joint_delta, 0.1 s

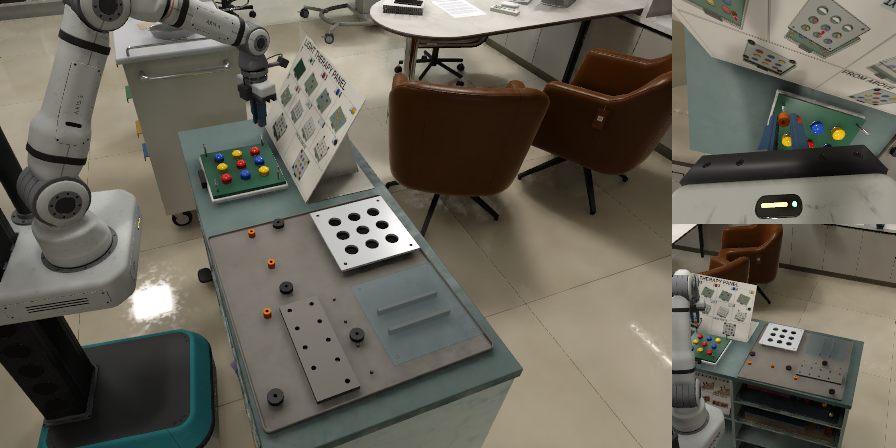R joints -31 25 96 0 59 1, 520 280 109, 0 0 -100, 51 -86 0, 15. Torso joints 455. Base. Camera 452 -918 781, 18 73 -66, 97 -22 1

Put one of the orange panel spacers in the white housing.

R500500499503500498485 B500500500
